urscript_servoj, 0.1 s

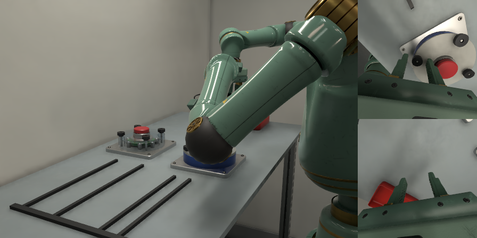R joints 91 50 -92 116 -129 103 73, 432 -214 947, 0 0 -100, 64 77 0, 50. L joints 47 27 -61 124 114 -150 -173, 345 98 882, 0 0 -100, 74 -67 0, 42. Torso joints 325. Base. Camera 5 981 1195, 45 -86 -24, -89 -46 0
servoj([1.5951, 0.8805, -1.6050, 2.0181, -2.2438, 1.8037, 1.2759]) # right
rq_move(138) # right
servoj([0.8267, 0.4634, -1.0563, 2.1674, 1.9896, -2.6124, -3.0169]) # left
rq_move(157) # left
set_torso([0.325])
set_base([0.000, 0.000, 0.0000])

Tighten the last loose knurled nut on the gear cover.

servoj([0.8995, 0.4772, -1.0863, 2.1865, 2.0546, -2.5993, -2.9715]) # left
